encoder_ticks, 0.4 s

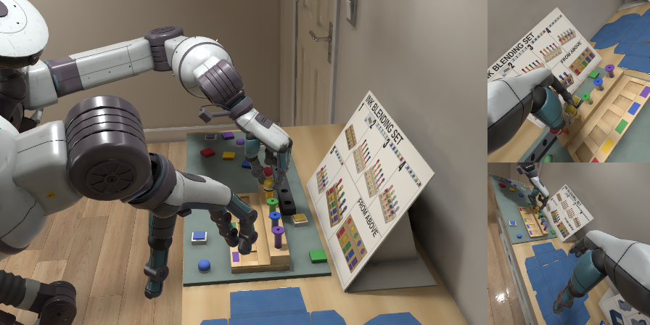R joints 88 112 -34 101 127 -74 -32, 499 -637 291, 0 0 -100, 87 50 0, 119, tips 21 -14 152, 30 130 154, 6 130 155. L joints 131 22 -86 105 65 -71 56, 727 -160 115, 2 -1 -100, -85 53 -2, 6, tips 16 -38 153, 31 -74 155, 9 -56 79. Torso joints 280. Base. Camera 443 -1235 763, 18 86 -48, 98 -22 -3
3049,3325,1657,3195,3492,1201,1683,119,21,-14,152,30,130,154,6,130,155,3537,2296,1070,3248,2784,1236,2685,6,16,-38,153,31,-74,155,9,-56,79,280,0,0,2048

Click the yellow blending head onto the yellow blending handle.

3048,3324,1658,3194,3492,1201,1683,119,21,-13,152,30,130,154,6,130,155,3528,2296,1066,3249,2773,1240,2687,0,33,-67,142,29,-45,141,9,-56,78,280,0,0,2048
